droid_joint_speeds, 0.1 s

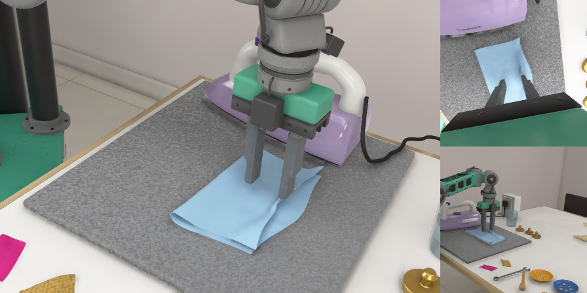R joints -63 18 40 32 48 90 63, 361 459 47, 0 0 -100, 74 67 0, 40. Torso joints 263. Camera 885 234 471, -80 23 -56, 24 97 7

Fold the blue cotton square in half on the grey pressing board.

[0.07, 0.02, -1.24, 1.23, -0.44, 0.00, 0.37, 0.64, -0.001]
